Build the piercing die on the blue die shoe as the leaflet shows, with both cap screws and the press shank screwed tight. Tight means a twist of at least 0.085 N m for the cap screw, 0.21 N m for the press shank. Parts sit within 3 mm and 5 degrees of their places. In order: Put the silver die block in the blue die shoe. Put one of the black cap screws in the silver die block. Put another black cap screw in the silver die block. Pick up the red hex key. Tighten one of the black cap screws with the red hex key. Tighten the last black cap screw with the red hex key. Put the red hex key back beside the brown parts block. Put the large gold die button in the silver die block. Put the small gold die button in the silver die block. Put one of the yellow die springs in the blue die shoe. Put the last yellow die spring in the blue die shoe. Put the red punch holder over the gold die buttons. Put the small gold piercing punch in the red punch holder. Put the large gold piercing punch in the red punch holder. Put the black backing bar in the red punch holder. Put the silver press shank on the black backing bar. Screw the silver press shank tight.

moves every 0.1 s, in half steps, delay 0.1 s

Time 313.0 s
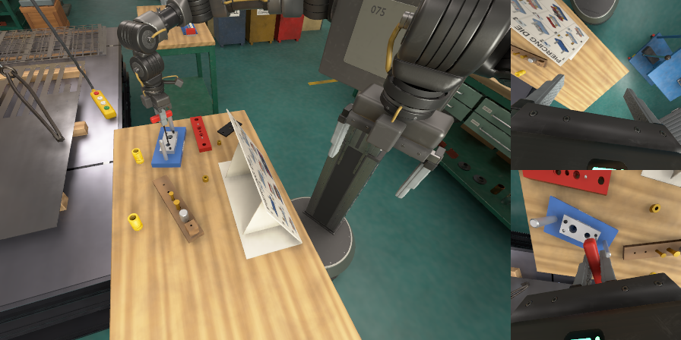C549 R424655437500600500568500427015e457570484 L550580320500600500575500434110e610507309

R499498506498472500500e496472503
R501500508500464500500
R499496506500458500500
R501498508500458500500
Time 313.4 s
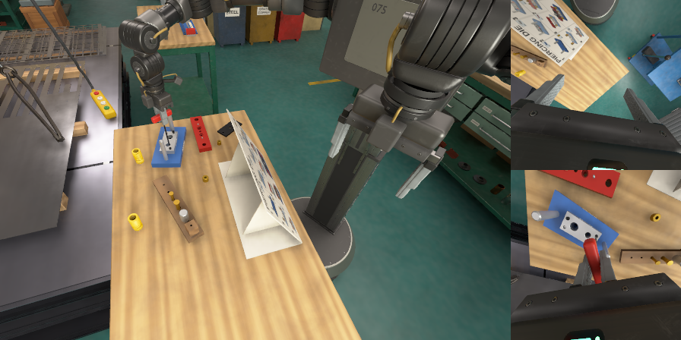C549 R424655438500600500579500439015e457566484 L550580320500600500575500434110e610506309

R499498508500458500500
R501500508500458500500
R501500506500458500500
R501498508500458500500
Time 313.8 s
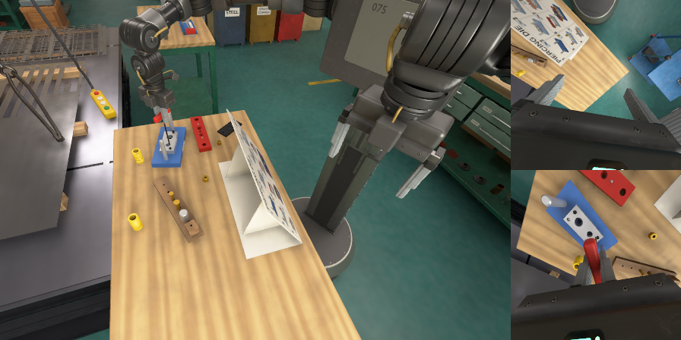C549 R424655439500600500593500463015e457565485 L550580320500600500575500434110e610506309

R499498508500458500500
R499498508500458500500e499488504
R499498508500458500500
R499498508500458500500
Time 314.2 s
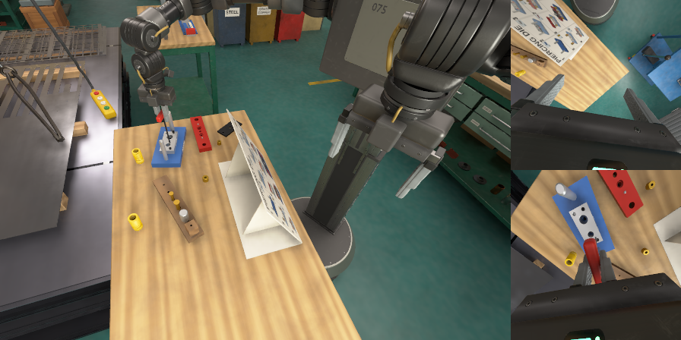C549 R424655441500600500600500491015e457564486 L550580320500600500575500434110e610506309

R502498510500458500500
R501500508500458500500
R499500508500456500500
R499500506500458500500
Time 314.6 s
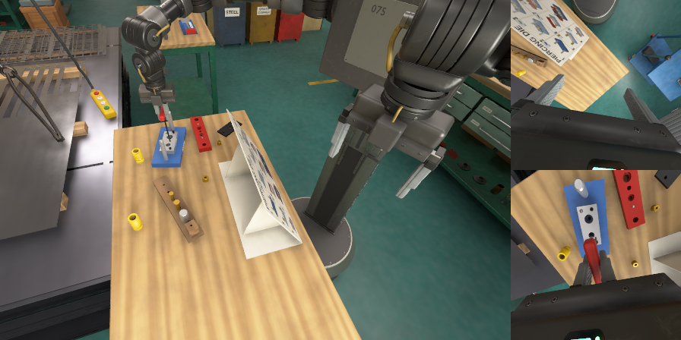C549 R424655442500600500598500519015e457563487 L550580320500600500575500434110e610507309

R499500508500458500500
R501500508500458500500
R499498508500458500500
R499498508500458500500
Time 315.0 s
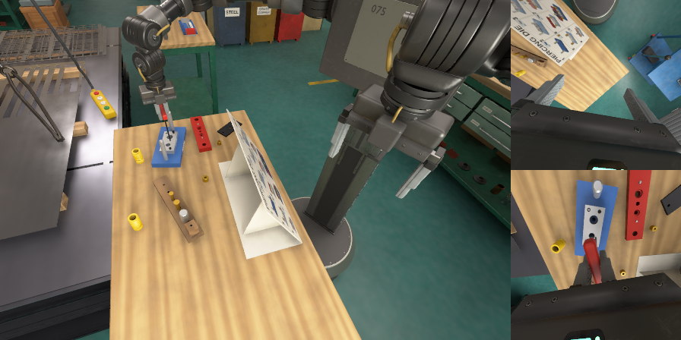C549 R424655444500600500589500546015e457562488 L550580320500600500575500434110e610507309

R499498508500458500500
R499500508500458500500
R500498510498458500500
R500498510498458500500
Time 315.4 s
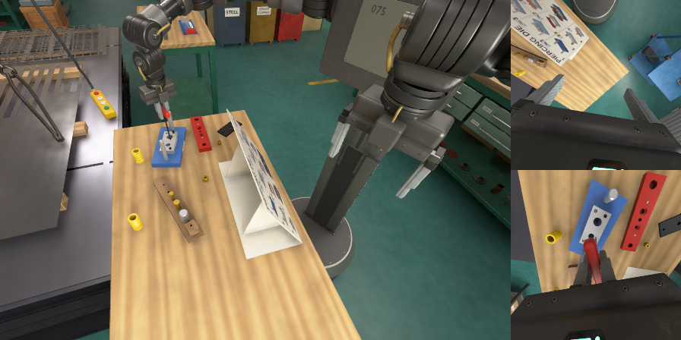C549 R424655445500600500572500569015e457562489 L550580320500600500575500434110e610507309

R503498506500458502500
R503500506500458502500
R501500508500458500500e501490504
R500500510500458500500
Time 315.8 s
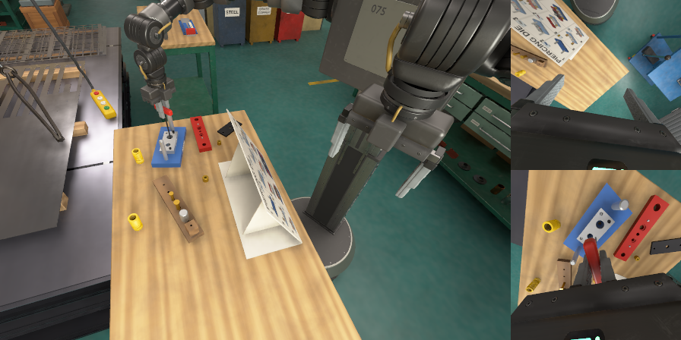C549 R424655447500600500550500587015e458561491 L550580321500600500575500434110e610507309

R499498508500458500500
R499498508500458500500
R499498508500458500500
R499500508500458500500
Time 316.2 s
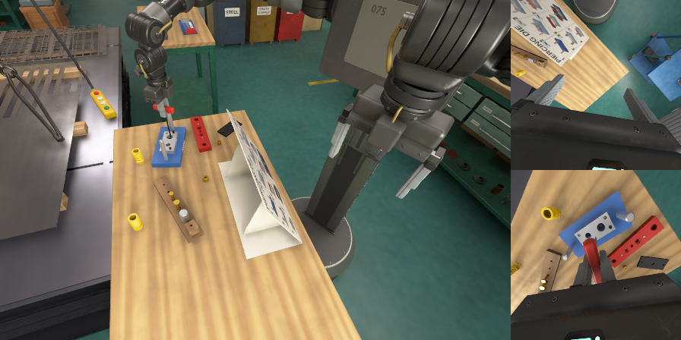C549 R424655448500600500523500597015e458560492 L550580320500600500575500434110e610507309

R501500506500458500500
R499498506500458500500
R499498508500458500500
R500498510500458500500
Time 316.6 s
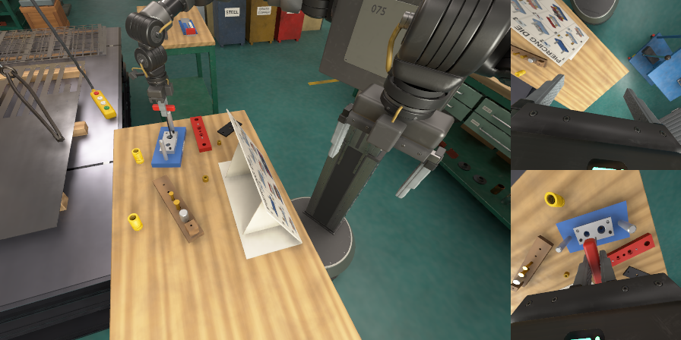C549 R424655450500600500495500600015e458559493 L550580320500600500575500434110e610507309

R501498508500458500500
R501498506500458500500
R501500506500458500500
R499500508500458500500
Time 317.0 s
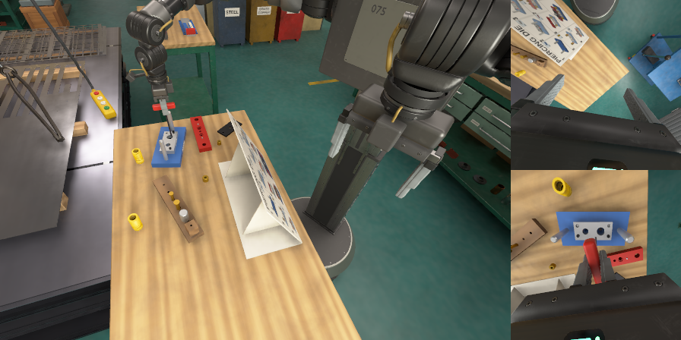C549 R424655451500600500467500594015e458559494 L550580320500600500575500434110e610507309

R499500508500458500500
R499498508500458500500
R501498508500458502500
R501498506500458502500
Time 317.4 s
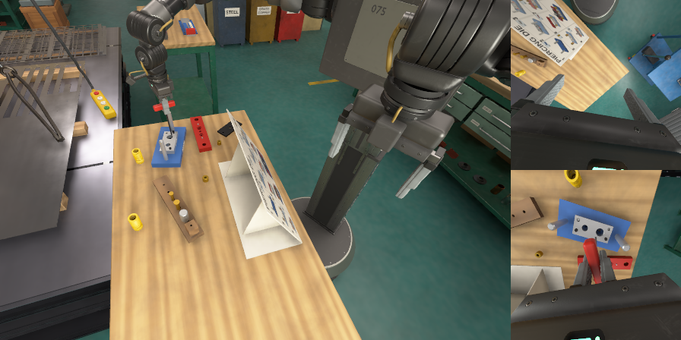C549 R424655453500600500442500581015e459558494 L550580320500600500575500434110e610507309

R501498506500458500500
R501498508500458500500
R501498508500458500500
R499498508500456500500
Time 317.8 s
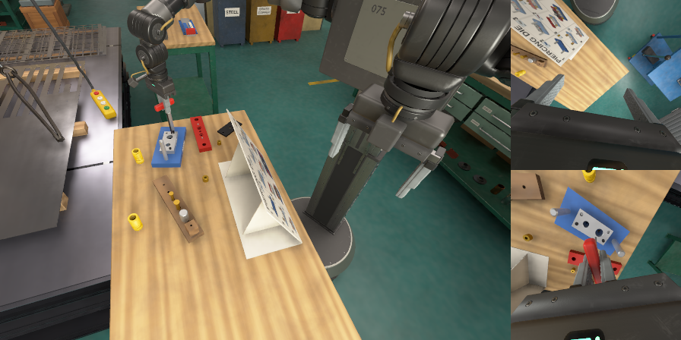C549 R424655454500600500422500562015e459558495 L550580320500600500575500434110e610507309

R501498508500456500500
R501500508500458500500
R501500508500458500500
R499498508500458500500
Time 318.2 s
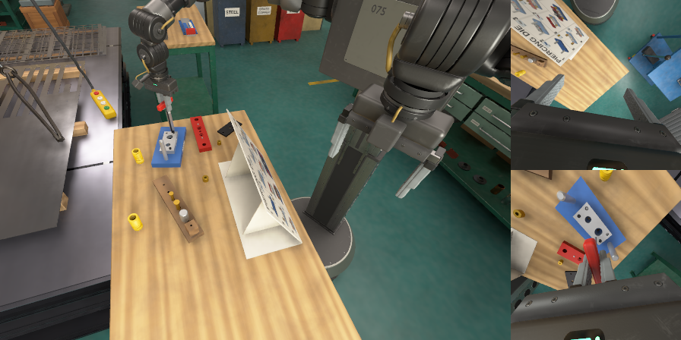C549 R424655456500600500407500537015e459557497 L550580320500600500575500434110e610507309

R500498510500458500500
R499498508500458500500e503490504
R499500508500458500500
R499500508500458500500
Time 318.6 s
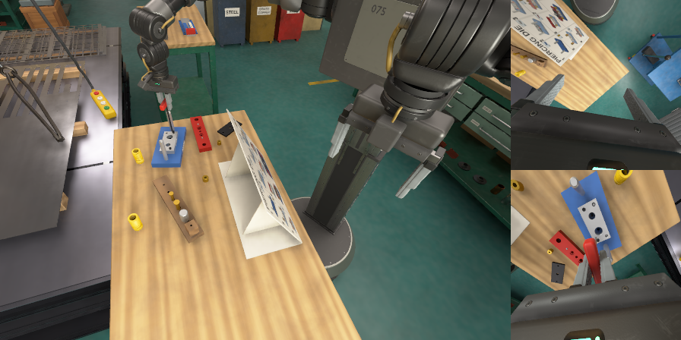C549 R424655457500600500400500510015e460557498 L550580320500600500575500434110e610507309

R501500508500458500500
R501502508500458500500
R499504508500458500500
R500506510500458500500
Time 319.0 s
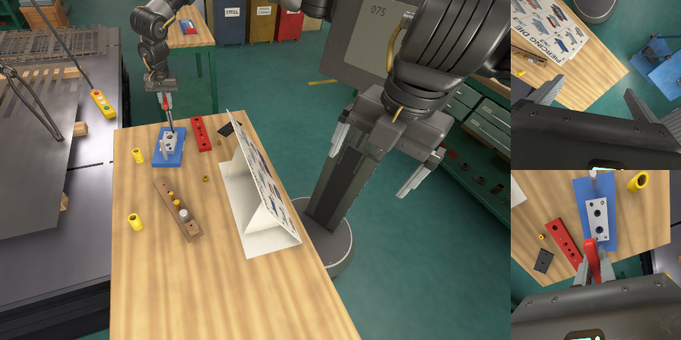C549 R423655459500600500402500481015e460556498 L550580320500600500575500434110e610507309

R500506510500458500500
R499506508500458500500
R499504506500466500500
R499502504500474500500
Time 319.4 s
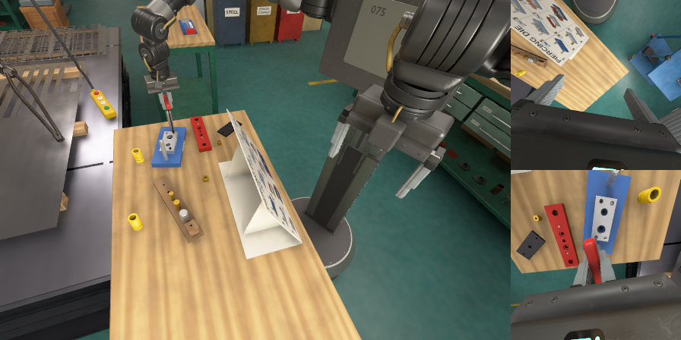C549 R423656461500600500411500454015e460556499 L550580320500600500575500434110e610507309

R500500502500486500500
hold
hold
hold
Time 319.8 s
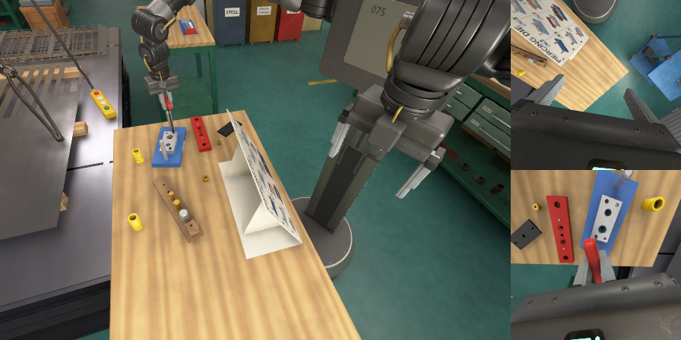C549 R423656461500600500417500444015e460556499 L550580320500600500575500434110e610507309

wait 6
R500500500
R498502500
hold
R500502500
R500504500
hold
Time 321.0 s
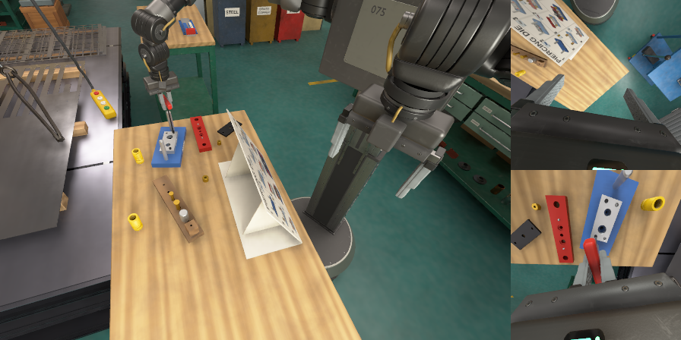C549 R423657461500600500417500444015e460556499 L550580320500600500575500434110e610507309

R500504500
hold
R500504500
R500504500
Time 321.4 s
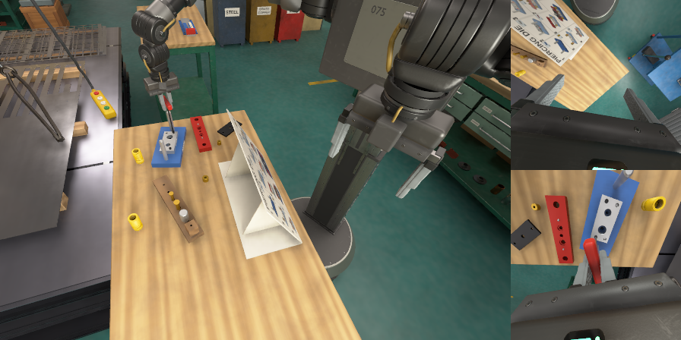C549 R423658461500600500417500444015e460557498 L550580320500600500575500434110e610507309

R500506500
hold
R500500500
hold
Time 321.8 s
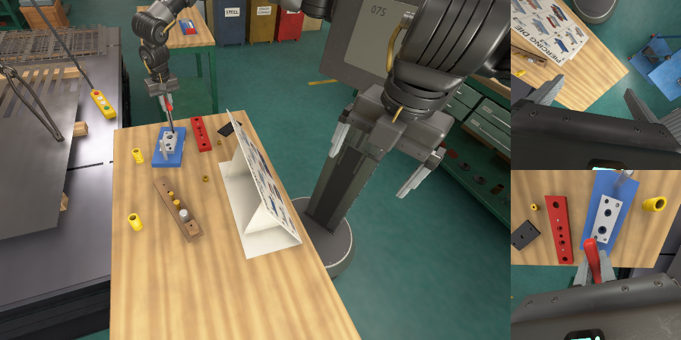C549 R423658461500600500417500444015e460557498 L550580320500600500575500434110e610507309

hold
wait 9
R502500502500518502500
R500502502500546500500
R500504502500568500500
